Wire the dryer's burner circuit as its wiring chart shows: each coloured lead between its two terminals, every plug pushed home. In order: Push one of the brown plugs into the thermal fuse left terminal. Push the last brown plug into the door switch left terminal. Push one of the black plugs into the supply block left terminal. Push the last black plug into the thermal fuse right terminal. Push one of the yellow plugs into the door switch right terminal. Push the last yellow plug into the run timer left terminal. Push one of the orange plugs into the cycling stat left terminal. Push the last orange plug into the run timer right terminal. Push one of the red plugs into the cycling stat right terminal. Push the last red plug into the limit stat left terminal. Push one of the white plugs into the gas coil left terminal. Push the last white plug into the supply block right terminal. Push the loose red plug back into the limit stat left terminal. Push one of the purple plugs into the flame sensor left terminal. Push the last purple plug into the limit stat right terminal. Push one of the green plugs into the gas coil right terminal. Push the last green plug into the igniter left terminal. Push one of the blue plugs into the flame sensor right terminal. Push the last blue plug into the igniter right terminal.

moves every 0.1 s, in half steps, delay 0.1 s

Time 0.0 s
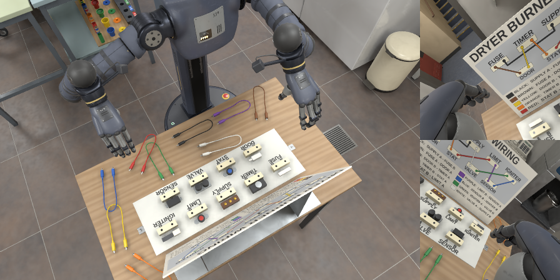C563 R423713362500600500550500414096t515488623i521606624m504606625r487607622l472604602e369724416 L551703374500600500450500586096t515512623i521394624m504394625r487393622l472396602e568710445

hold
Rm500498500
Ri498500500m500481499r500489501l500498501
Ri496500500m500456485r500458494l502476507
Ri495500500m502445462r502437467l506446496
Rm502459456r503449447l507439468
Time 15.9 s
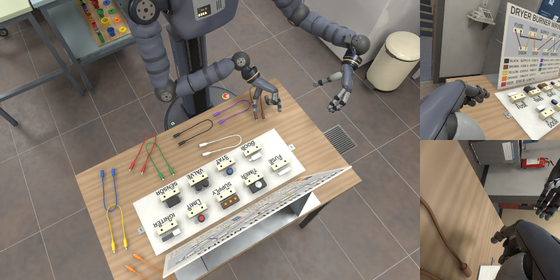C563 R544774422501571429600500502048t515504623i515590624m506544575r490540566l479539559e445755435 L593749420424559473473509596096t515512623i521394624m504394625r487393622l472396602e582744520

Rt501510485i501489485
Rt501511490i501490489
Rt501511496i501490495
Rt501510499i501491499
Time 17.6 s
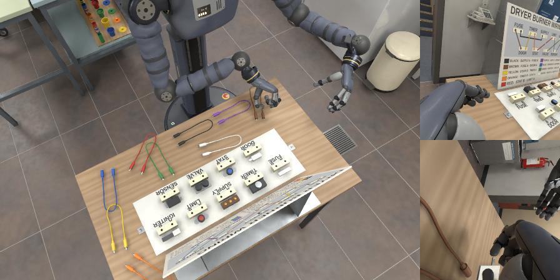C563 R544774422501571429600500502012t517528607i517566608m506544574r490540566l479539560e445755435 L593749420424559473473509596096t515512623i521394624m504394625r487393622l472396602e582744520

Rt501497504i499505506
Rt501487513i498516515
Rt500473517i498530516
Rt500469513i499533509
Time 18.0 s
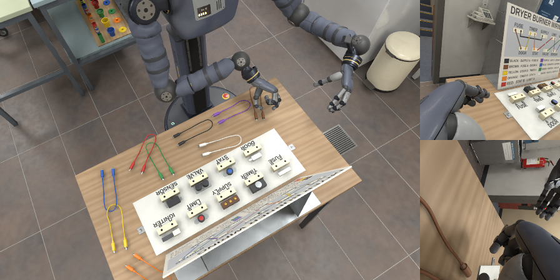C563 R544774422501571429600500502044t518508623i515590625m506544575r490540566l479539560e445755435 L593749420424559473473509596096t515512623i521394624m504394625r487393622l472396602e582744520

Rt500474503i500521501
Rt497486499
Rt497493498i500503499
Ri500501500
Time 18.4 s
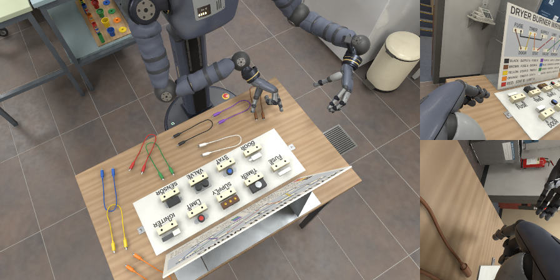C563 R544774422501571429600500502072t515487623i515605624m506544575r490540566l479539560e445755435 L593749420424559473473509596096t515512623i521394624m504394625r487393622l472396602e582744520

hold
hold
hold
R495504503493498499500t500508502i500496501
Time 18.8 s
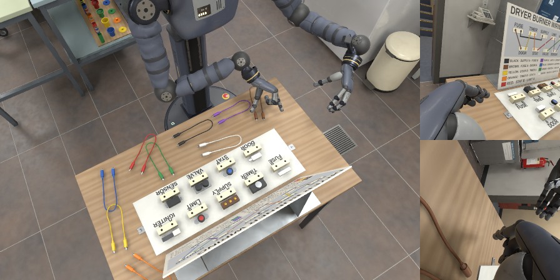C563 R544774422501571429600500502072t515487623i515606624m506544575r490540566l479539560e445755435 L593749420424559473473509596096t515512623i521394624m504394625r487393622l472396602e582744520

R490508503487496500500t500516502i500489502
R487510502485496501500i500488501
R486508498484496499500i500487500
R487510500484496499500i500489500
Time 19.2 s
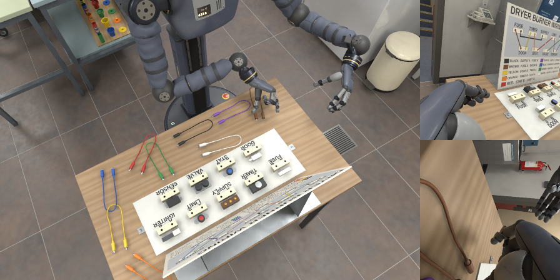C563 R542775422504563422600500504050t515503626i515592625m506544575r490540566l479539560e441755434 L593749420424559473473509596096t515512623i521394624m504394625r487393622l472396602e582744520

R489508501487496500500i500488500
R495506503491498500500t500501498i500487500
Rt500507499i500488500
Rt500510500i500488500
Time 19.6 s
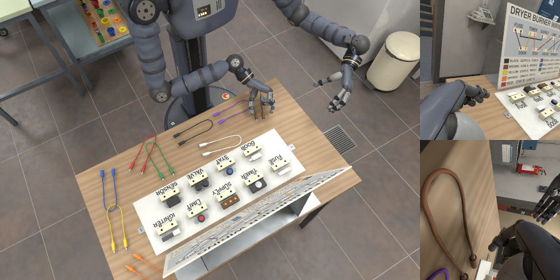C563 R541776422505557418600500506039t515506625i515576625m506544575r490540566l479539560e439755435 L593749420424559473473509596096t515512623i521394624m504394625r487393622l472396602e582744520

Rt500511500i500488500
Rt500511500i500495500
Rt500510500i500495500
Rt500510500
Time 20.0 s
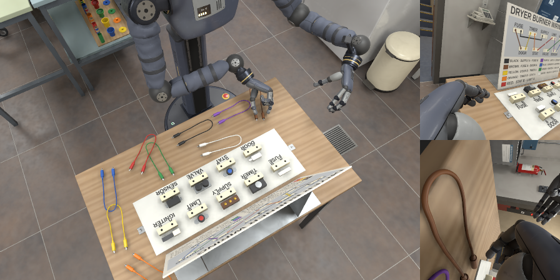C563 R541776422505557418600500506020t515520625i515567626m506544575r490540566l479539560e439755435 L593749420424559473473509596096t515512623i521394624m504394625r487393622l472396602e582744520

Rt500504500i500498500
R500506500t500507499i501491498m500500499r500500499l500500499
R500512500t500504500i500499500m499500500r500500501l500499500
R500514500t501507499i501494499m500500499r500500499l500500499
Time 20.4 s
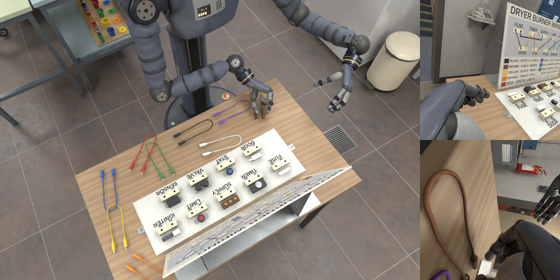C563 R541778422505557418600500506009t515527624i516560625m506544574r490540566l479539559e439756435 L594749420424559473473509596096t515512623i521394624m504394625r487393622l472396602e582744520

R502512499t501514496i502489496m500500497r500500498l500500498
R504508500t500501500i500503500m500500501r499500500l500500501
R509506500m500500501r500500501l500500501
R510504502i498510503
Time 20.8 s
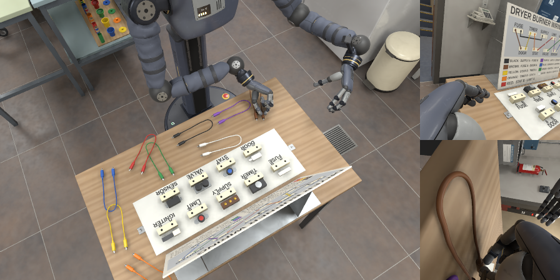C563 R542780422505557418600500506004t515532624i516560624m506544574r490540565l479539559e440756435 L593749420424559473473509596096t515512623i521394624m504394625r487393622l472396602e582744520

R509504500
hold
hold
hold
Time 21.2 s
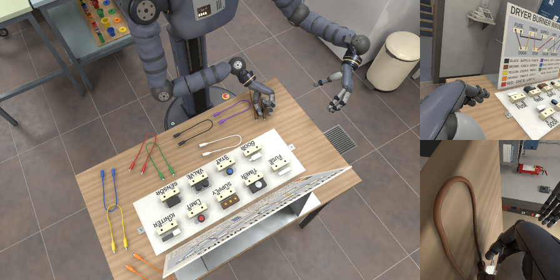C563 R543780422505557418600500506009t515530624i515564626m506544574r490540566l478539559e441756436 L593749420424559473473509596096t515512623i521394624m504394625r487393622l472396602e582744520

hold
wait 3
R500500500
hold
R498502501
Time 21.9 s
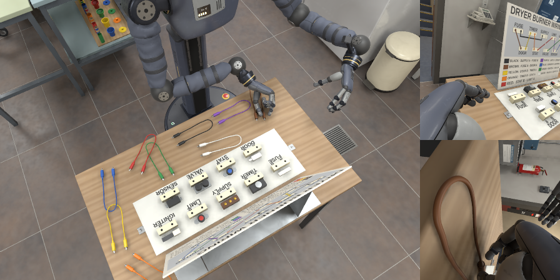C563 R543780422505557418600500506009t515530624i515564626m506544574r490540566l478539559e441756436 L593749420424559473473509596096t515512623i521394624m504394625r487393622l472396602e582744520

R497504499
hold
hold
hold
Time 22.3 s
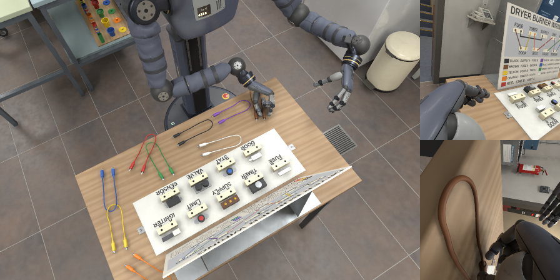C563 R543781422505557418600500506009t515530624i515564626m506544574r490540566l478539559e440756436 L594749420424559473473509596096t515512623i521394624m504394625r487393622l472396602e582744520

R498500501
R498502501
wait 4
R502502499
hold
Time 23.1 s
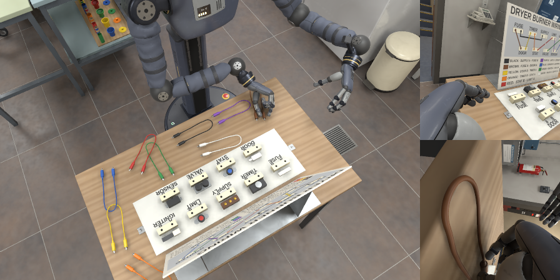C563 R543781422505557418600500506009t515530624i515564626m506544574r490540566l478539559e440756436 L593749420424559473473509596096t515512623i521394624m504394625r487393622l472396602e582744520

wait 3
R498502501
hold
hold
Rt501504500i501494499
Rt501505500i501494500
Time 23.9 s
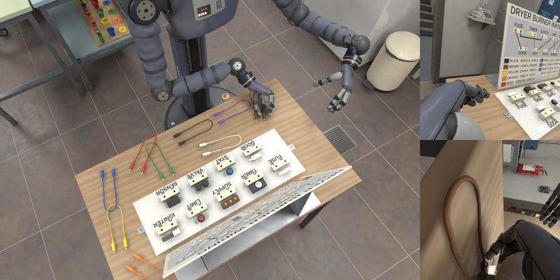C563 R543781422505557418600500506009t515530624i515564626m506544574r490540566l478539559e440756436 L593749420424559473473509596096t515512623i521394624m504394625r487393622l472396602e582744520

Ri501494500
Rt501505500i501494500
R500502500t500504500i501492499
Rt500504500i501492499
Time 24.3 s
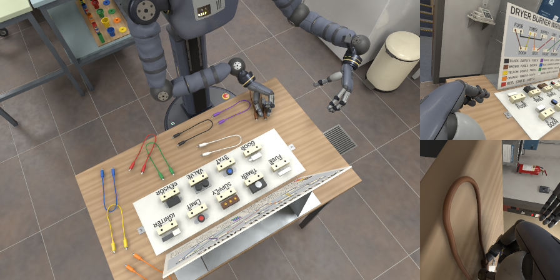C563 R543781422505557418600500506002t515535625i515559627m506544574r490540566l478539559e440756436 L593749420424559473473509596096t515512623i521394624m504394625r487393622l472396602e582744520

Rt500503499i501494498
Rt501507497i502491496m500500497r500500498l500500498
R500494500t501508497r500500497l501500497e503498492
R500486500t501509497i502490497m500500497
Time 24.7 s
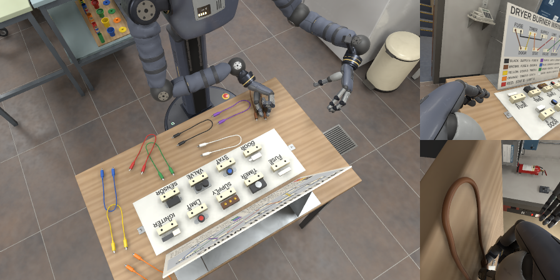C563 R543781422505557418600500506001t515535624i516558626m506544573r490540565l478539558e440756435 L593749420424559473473509596096t515512623i521394624m504394625r487393622l472396602e582744520

R502480499t501507498i501492498m500500497r500500497l501501497
R502480499t500505499i500494499m500500497r500500497
R500480500m500500497
R500480500t501506499r500501499l500501499
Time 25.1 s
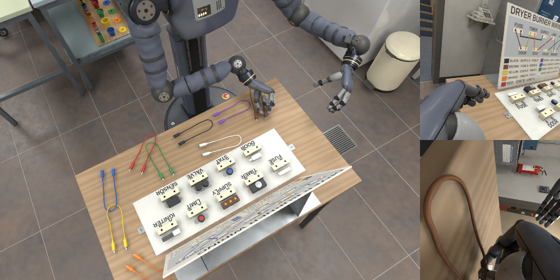C563 R543777422505557418600500506001t515535624i516557626m506544569r490540561l479540555e441755434 L593749420424559473473509596096t515512623i521394624m504394625r487393622l472396602e582744520

R500480500
R500480500
R500482500
R500484500
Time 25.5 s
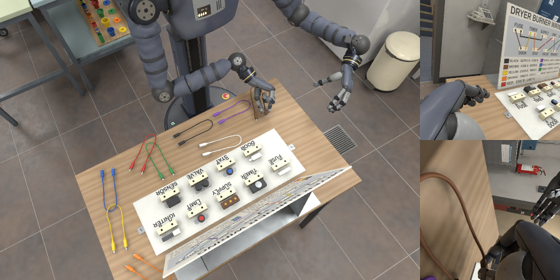C563 R543773422505557418600500506001t516535625i516557626m506544568r490541560l479541554e442755434 L594749420424559473473509596096t515512623i521394624m504394625r487393622l472396602e582744520

hold
hold
hold
hold
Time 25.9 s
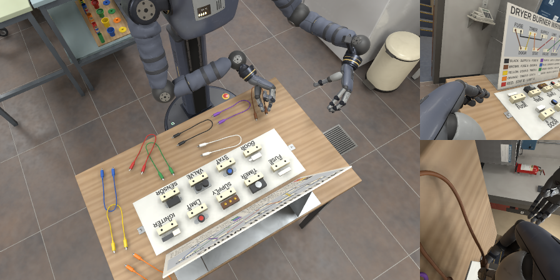C563 R543772422505557418600500506001t516535625i516557626m506544568r490541560l479541554e442755434 L593749420424559473473509596096t515512623i521394624m504394625r487393622l472396602e582744520

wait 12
Rt499506498
hold
hold
hold
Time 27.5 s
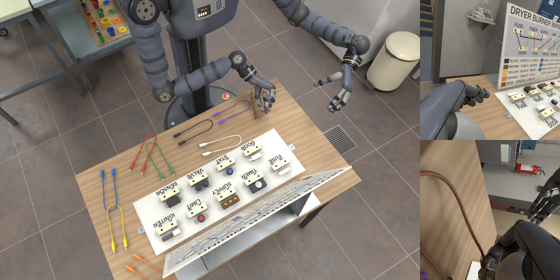C563 R543772422505557418600500506001t515535625i516557626m506544568r490541560l479541554e442755434 L593749420424559473473509596096t515512623i521394624m504394625r487393622l472396602e582744520

R501496493505502497500
R505492487511506495500
R506488480515510490500
R508488474521512488500
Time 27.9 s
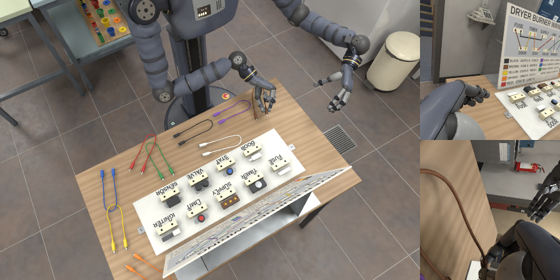C563 R544771420504561421600497503001t515535625i516557626m506544568r490541560l479541554e443755434 L593749420424559473473509596096t515512623i521394624m504394625r487393622l472396602e582744520

R508488470525514488500
R507486468525514488500
R507488468523514487500
R507490468523514487500t501507498
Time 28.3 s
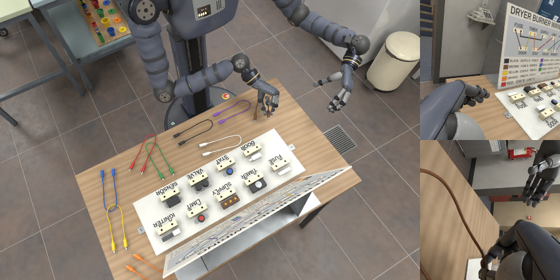C563 R545769414503574433599488492001t515535624i516557626m506544568r490541560l479541554e444755434 L594749420424559473473509596096t515512623i521394624m504394625r487393622l472396602e582744520

R505488469524514486500e507496492
R508486470524514486500
R508488470523514487500
R510488471523514489500
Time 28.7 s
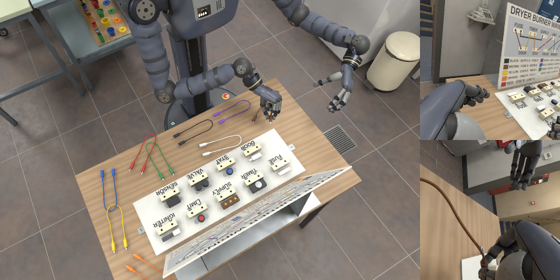C563 R547767408505584447596481479001t515535624i516557626m506544568r490541560l479541554e446754433 L593749420424559473473509596096t515512623i521394624m504394625r487393622l472396602e582744520

R510488471523514489500
R510488471524514486500
R508488470524514486500e508490480
R507488468523514487500e503484465
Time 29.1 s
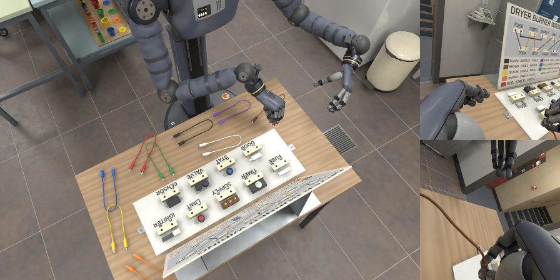C563 R549765402508592462591477465001t515535624i516557626m506544568r490541560l479541554e448753431 L594749420424559473473509596096t515512623i521394624m504394625r487393622l472396602e582744520

R504490467523514487500e501482460
R504492467525514488500e497482461
R504496467525514488500e495480462
R505500464523514487500e492480464
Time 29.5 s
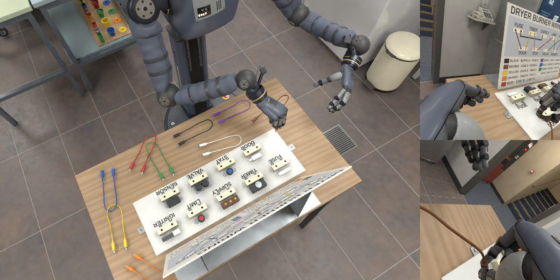C563 R551763395514597480584477450001t515535624i516557626m506544568r490541560l479541554e448749423 L594749420424559473473509596096t515512623i521394624m504394625r487393622l472396602e582744520

R503502459523514487500e490480465
R501502455524514486500e488480466
R500502458524514486500
R501502460523514489500
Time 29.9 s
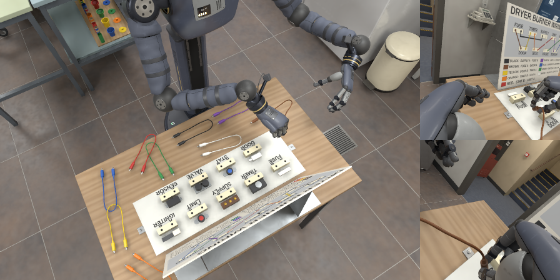C563 R552763388522597493577479439001t515535624i516557626m506544568r490541560l479541554e446745416 L594749420424559473473509596096t515512623i521394624m504394625r487393622l472396602e582744520

R501502460523514489500
R501502460524514486500
R501504460524514486500
R501504460523514487500
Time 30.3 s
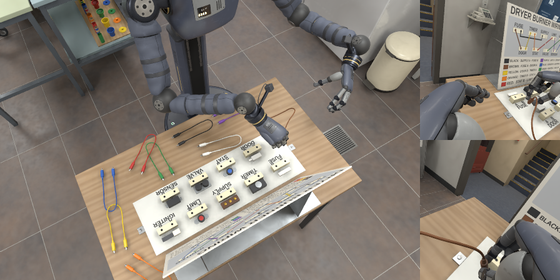C563 R552764379532594510567485427001t515535624i516557626m506544568r490541560l479541554e447745416 L594749420424559473473509596096t515512623i521394624m504394625r487393622l472396602e582744520

R501504460523514487500e498488481
R499502461523514487500e492482473
R499502461523514487500
R501502464523514487500
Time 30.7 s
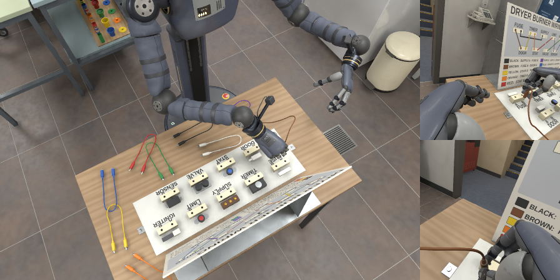C563 R553764372541589520559491420001t515535624i516557626m506544568r490541560l479541554e446742412 L594749420424559473473509596096t515512623i521394624m504394625r487393622l472396602e582744520

R505508473520512491500
R507512481514508493500
R507514488509506496500e504494494
R506512488507504497500
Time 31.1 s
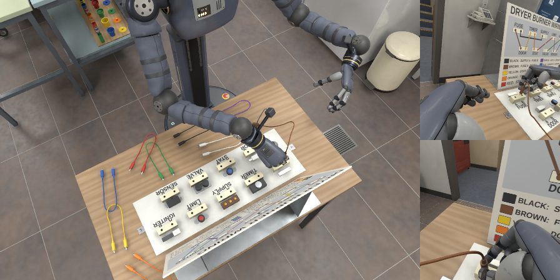C563 R554766367548583528552499415001t515535624i516557626m506544568r490541560l479541554e448741411 L594749420424559473473509596096t515512623i521394624m504394625r487393622l472396602e582744520

R502508490505504497500e497490488
R502506495504504498500
hold
R500500500
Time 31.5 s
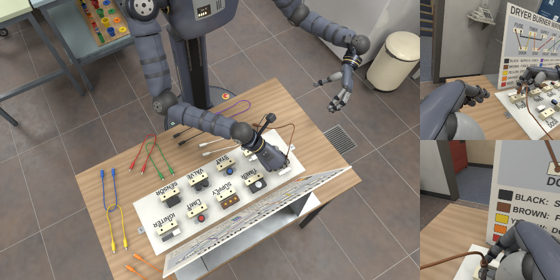C563 R555768365551581530550501413001t515535624i516557626m506544568r490541560l479541554e448740410 L593749419424559473473509596096t515512623i521394624m504394625r487393622l472396602e582744520

hold
hold
hold
hold
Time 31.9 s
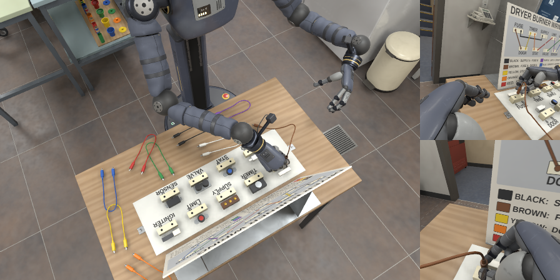C563 R555768365551581530550501413001t515535624i516557626m506544568r490541560l479541554e448740410 L593749420424559473473509596096t515512623i521394624m504394625r487393622l472396602e582744520

R501504502501498497500
R504508503503498496500
R503510501503500496500
R504508503
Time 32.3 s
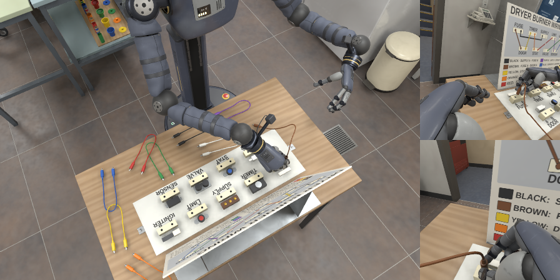C563 R555769365552580531551501414001t515535624i516557626m506544568r490541560l479541554e448741411 L593749420424559473473509596096t515512623i521394624m504394625r487393622l472396602e582744520

R501506502501500497500
hold
hold
hold
